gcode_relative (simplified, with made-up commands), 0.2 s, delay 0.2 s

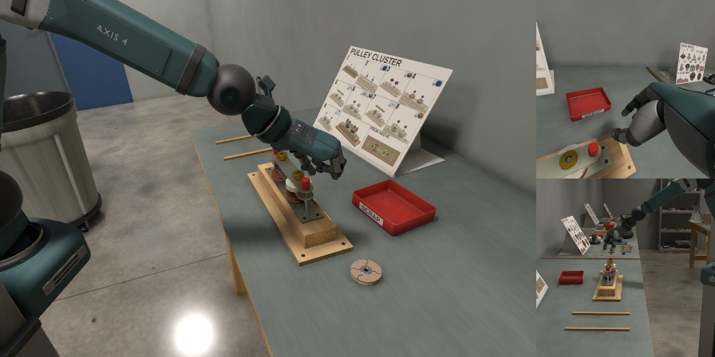R 250 -564 174, 43 -11 -90, -26 -97 0, 17, tips 15 25 124, 15 69 126, 7 43 74. Base. Camera -323 -593 505, 84 20 -51, 19 -98 -7

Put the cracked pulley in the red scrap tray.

G91 G1 X-8.7 Y-11.0 Z-1.4 A0.7 B2.7 C2.0 S16.8
